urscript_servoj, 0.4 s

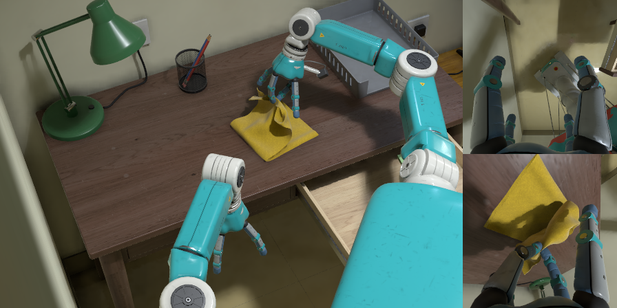R joints 41 87 -21 73 -73 88 123, 487 -557 861, 23 33 -91, 53 74 41, 0, tips 0 -4 124, 83 0 119, 0 9 126, -76 0 122. L joints 108 19 -68 82 -79 96 -3, 415 -55 904, 0 0 -100, 0 -100 0, 126, tips 0 73 123, 73 0 123, 0 -73 123, -73 0 123. Torso joints 281. Camera -19 838 2197, 29 -63 -72, -93 -37 -6
servoj([0.7084, 1.5198, -0.3712, 1.2748, -1.2657, 1.5307, 2.1408]) # right
rq_move(255) # right
set_thumb([0.000, -0.004, 0.124]) # right
set_index([0.083, 0.000, 0.119]) # right
set_middle([0.000, 0.009, 0.126]) # right
set_ring([-0.076, 0.000, 0.122]) # right
servoj([1.8837, 0.3358, -1.1926, 1.4351, -1.3855, 1.6768, -0.0589]) # left
rq_move(0) # left
set_thumb([0.000, 0.073, 0.123]) # left
set_index([0.073, 0.000, 0.123]) # left
set_middle([0.000, -0.073, 0.123]) # left
set_ring([-0.073, 0.000, 0.123]) # left
set_torso([0.281])

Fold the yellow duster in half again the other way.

servoj([0.4626, 1.5094, -0.2507, 1.2152, -1.1667, 1.4318, 1.9646]) # right
rq_move(254) # right
set_thumb([0.000, 0.009, 0.117]) # right
set_index([0.085, 0.000, 0.117]) # right
set_middle([0.000, -0.011, 0.114]) # right
servoj([1.8817, 0.3353, -1.1941, 1.4353, -1.3869, 1.6753, -0.0593]) # left
set_torso([0.282])
